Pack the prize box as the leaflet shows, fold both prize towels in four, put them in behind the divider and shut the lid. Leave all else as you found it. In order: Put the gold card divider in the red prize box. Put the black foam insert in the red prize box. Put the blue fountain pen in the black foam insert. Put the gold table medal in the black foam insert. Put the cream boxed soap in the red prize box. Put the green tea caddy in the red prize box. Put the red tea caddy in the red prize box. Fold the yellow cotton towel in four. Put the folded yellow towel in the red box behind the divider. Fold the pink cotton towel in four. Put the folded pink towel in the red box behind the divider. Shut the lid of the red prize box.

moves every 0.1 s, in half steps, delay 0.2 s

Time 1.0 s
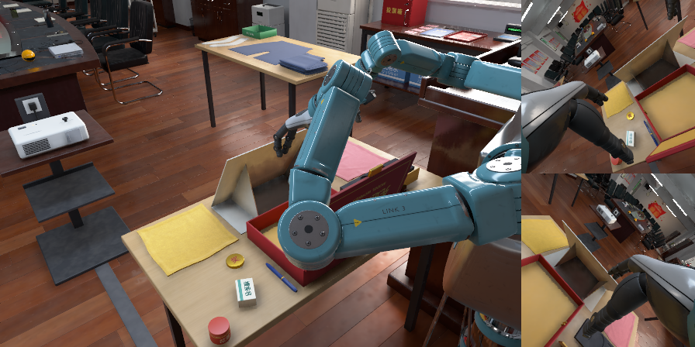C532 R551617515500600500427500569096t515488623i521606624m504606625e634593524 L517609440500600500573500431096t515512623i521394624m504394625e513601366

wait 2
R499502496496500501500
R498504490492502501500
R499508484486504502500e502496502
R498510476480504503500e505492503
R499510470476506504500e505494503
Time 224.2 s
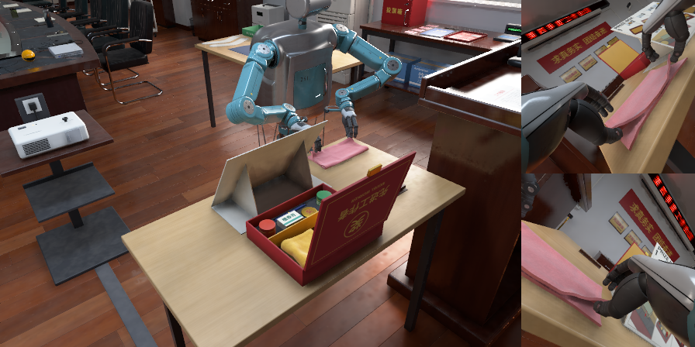C532 R546700618528582451541443429035t515522624i521572626m504572625e471653612 L590701647507582443491557582035t515478624i521428625m504428625e649653723

R494488511e493508507 L498484513
L498496502
hold
L500500500
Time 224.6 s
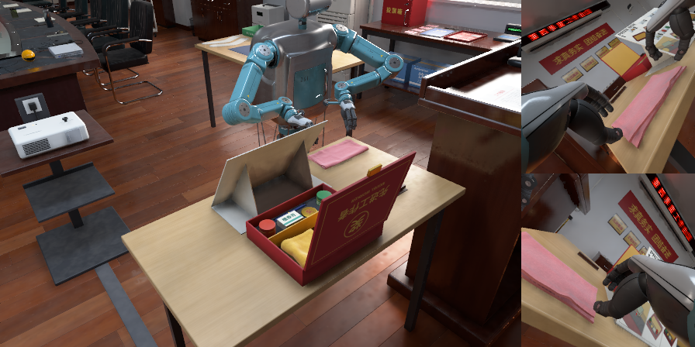C532 R544696621528582450541443429035t515522624i521572626m504572625e468655614 L590696652507582443490557582035t515478624i521428625m504428625e651652725

hold
hold
R517492483i500498500 L516492507508502501500
R539488465t500507499i500494499m500497499 L534484519516502501500
R563484455505492505500t500501500i500497500m500498500 L551474528525502502500e541428538
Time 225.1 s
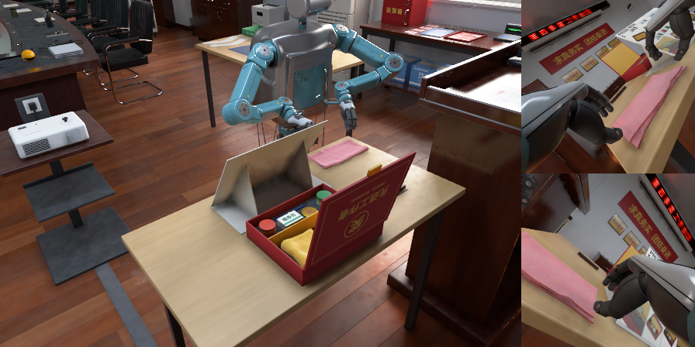C532 R545696620528582450541443429034t515522624i521572626m504572625e469655613 L591695652507583445491555583035t515479624i521428625m504428625e652651725

R578486456513482514500t500506499i500495499m500497499 L560468532529504503500e540410546
R576486473518472521500t501514497i500491498m500495499 L565464533533504502500e540400556
R570488496523462526500t500499500i500502500m500500501 L567466535535504502500e531402562
R565490509527458530500t499494501i500505501m500502501 L569466535535502504500e521402563
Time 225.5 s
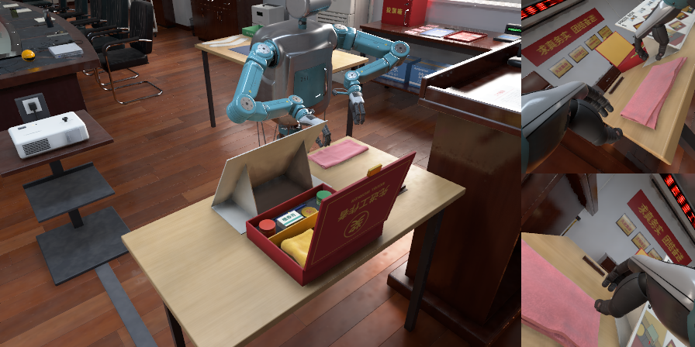C532 R559693612526588460553452430021t516530623i521564624m504568624e474647608 L603689659504593463492538592035t515479624i521428625m504428625e660634735

R562490516527458530500 L569466535535502504500
R560492518525458528500 L567466533535502502500
R558492518525456526500e544448482 L560468532533502502500
R552494521520452523500e542450485 L547474524525502504500
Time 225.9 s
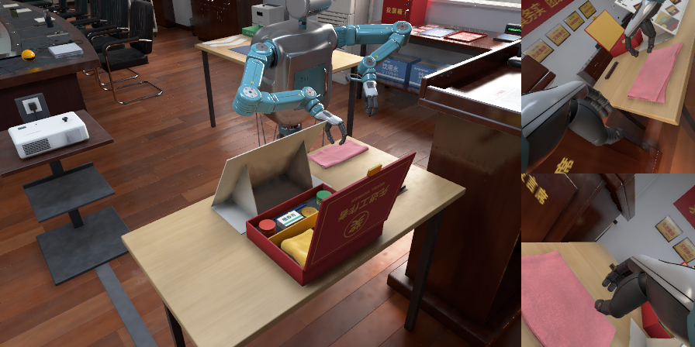C532 R572692616514598483580479444030t515525624i521569625m504569625e482637603 L617683668502599486494514599035t515479624i521428625m504428625e663615748

R545498527516448520500 L533482517517502503500
R536502532511446516500 L518492509510500500500
R532500533508444511500
R527504536505444505500 L500500500502500500500
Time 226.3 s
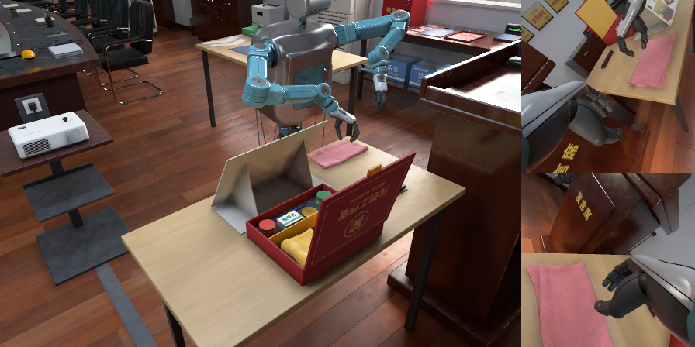C532 R582691622502600497597497476030t515524624i521569625m504570625e491628601 L624678672500600499495501600035t515479624i521428625m504428625e662607754

R523506537502444502500
R519508537500442502500e536478500
R519506537500442500500e539478501
R519508537500444500500
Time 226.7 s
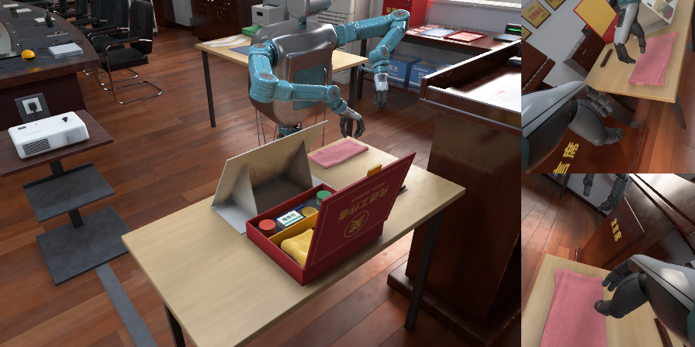C532 R587692630499600500598501517030t515524624i521569625m504570625e498624601 L624678672500600500495500600035t515479624i521428625m504428625e662607754

R518514535500446500500
R513526528502458500500
R507534519502472500500
R502526510
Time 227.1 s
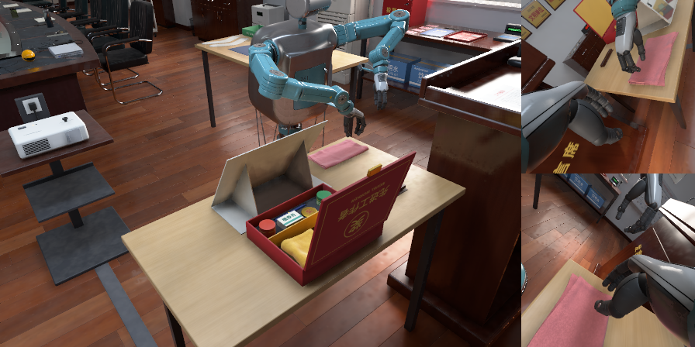C532 R590696637500600500586500552030t515524624i521569625m504570625e506625602 L624678672500600500495500600035t515479624i521428625m504428625e662607754

hold
hold
hold
hold
R500500498
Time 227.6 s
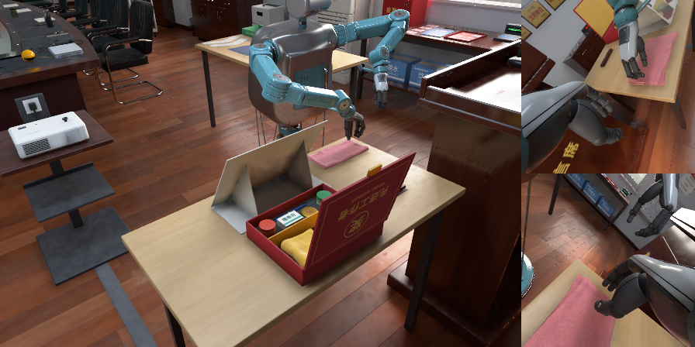C532 R591699638500600500583500556030t515524624i521569625m504570625e508627602 L624678672500600500495500600035t515479624i521428625m504428625e662607754

hold
R500500498
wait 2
R504514497500498500500
R507530495500496500500
R507538495
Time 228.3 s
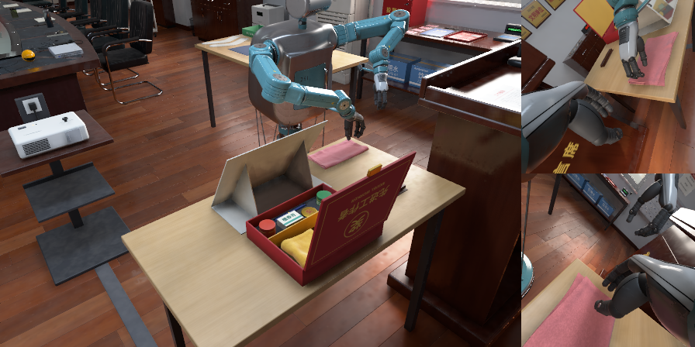C532 R591700638500600500582500557030t515524624i521569625m504570625e508628602 L624678672500600500495500600035t515479624i521428625m504428625e662607754

R505536495
R502532498
R500526498
R500514500e504500501
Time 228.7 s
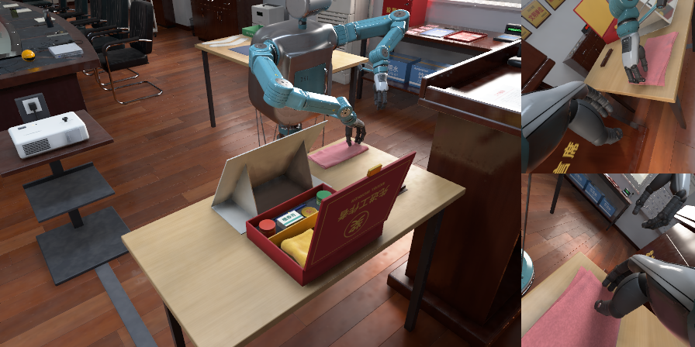C532 R592707637500600501582500558030t515524624i521569625m504570625e509633603 L624678672500600500495500600035t515479624i521428625m504428625e662607754

hold
hold
R498508498
Rt501501501
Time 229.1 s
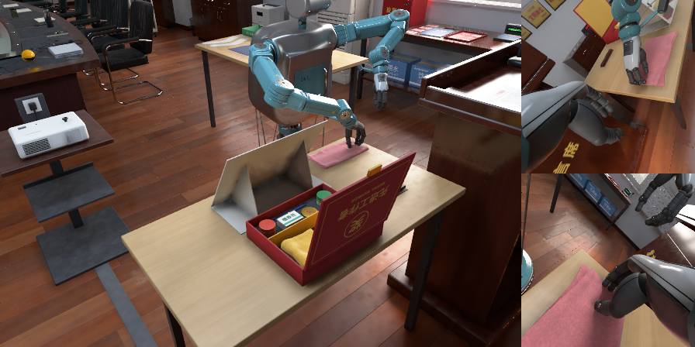C532 R592708637500600500582500558030t515524624i521569625m504569625e510633604 L624678672500600500495500600035t515479624i521428625m504428625e662607754

hold
Rt500505500i500496500m500496500
R498506498t500506499
Rt500506499i500495500m500496500
R498504500t500505500i500495500m500496500
Rt500504500i500495500m500496500
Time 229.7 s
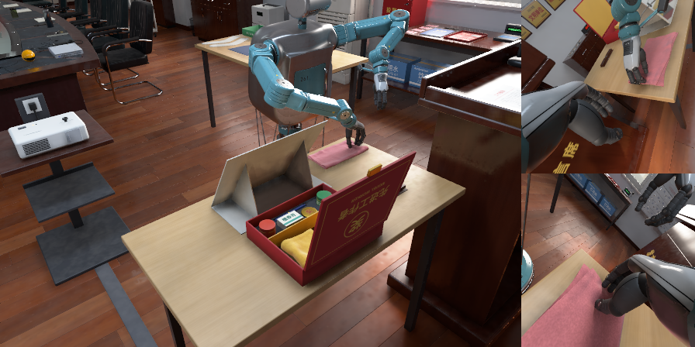C532 R592708637500600500582500558022t515528624i521565625m504565625e510633604 L624678672500600500495500600035t515479624i521428625m504428625e662607754

R498506500t500504500i500495500m500496500
Rt500505500i500495500m500496501
Rt500505500i500495500m500496501
Rt500506500i500494500m500495500
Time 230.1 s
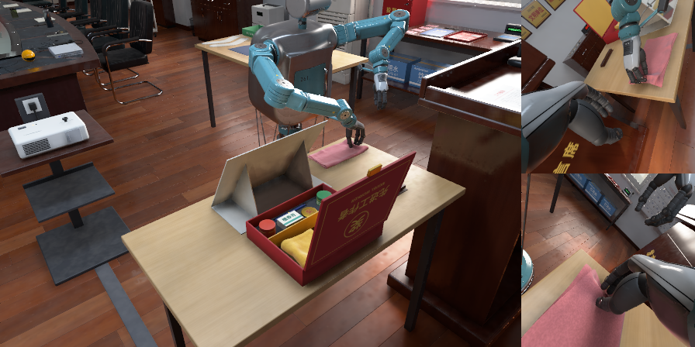C532 R592708637500600500582500558014t515531625i521560626m504561625e510633604 L624678672500600500495500600035t515479624i521428625m504428625e662607754

Rt500506500i500494500m500494500
R498506498t500507500i500493500m500495500
Rt500503499i500492499m500494500
Ri500491498m500494500
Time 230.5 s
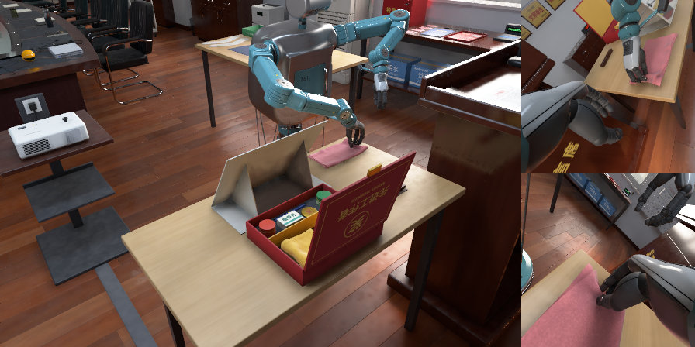C532 R592708637500600500582500558007t515534626i521555627m504556626e510633604 L624678672500600500495500600035t515479624i521428625m504428625e662607754

Ri500496499m500493499
Rt500506499i500497499m500495499 L500500500
Rt502520494i498488495m500495496
Rt504533487i497479491m501491494
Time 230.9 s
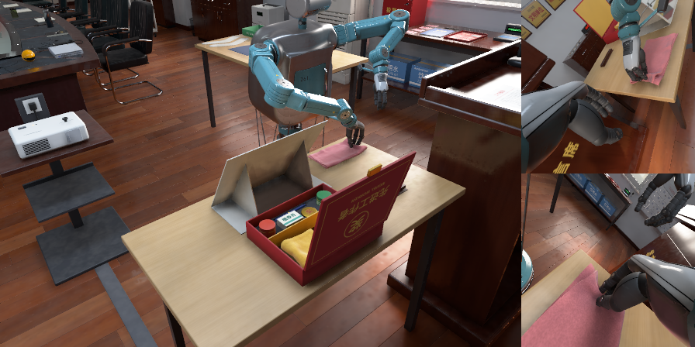C532 R592708637500600500582500558004t515532626i521552626m504551626e510633604 L624678672500600500495500600035t515479624i521428625m504428625e662607754

Rt506542479i497473486m501487492
R498504500
hold
R498506500
Ri497474486
